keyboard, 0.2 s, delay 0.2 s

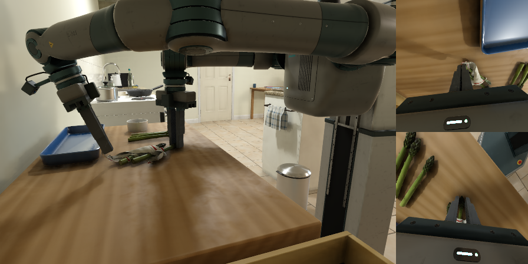R -73 216 726, -2 100 1, 79 2 -61, 19. L -235 178 566, 33 94 10, -30 0 95, 2. Base. Camera 235, 0 24 97, 100 2 0

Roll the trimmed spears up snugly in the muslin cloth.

R> d3 r1 w5 x4
